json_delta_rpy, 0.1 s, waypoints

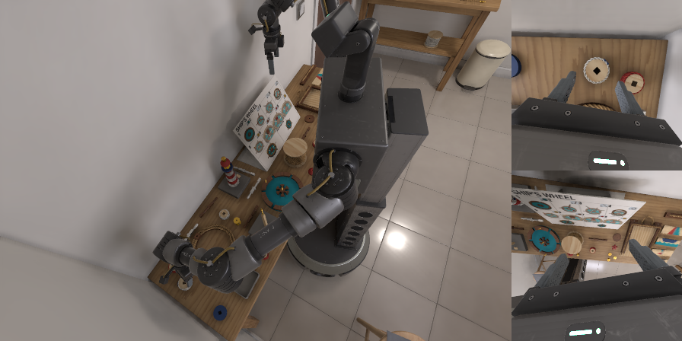R 339 -348 451, 0 0 -100, 0 -100 0, 110. L 604 513 71, 19 30 -94, 85 -53 0, 72. Base. Camera 135 594 1118, 22 -50 -84, -97 -20 -14

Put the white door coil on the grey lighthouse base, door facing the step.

{"right": {"position": {"x": -0.8, "y": -0.5, "z": 0.1}, "rotation": {"roll": -0.1, "pitch": 0.1, "yaw": 0.0}}, "left": {"position": {"x": 5.7, "y": 9.0, "z": -6.2}, "rotation": {"roll": 3.6, "pitch": -2.4, "yaw": 12.7}}, "base": {"forward": 0.8, "left": 0.0, "turn_left": 0.0}}
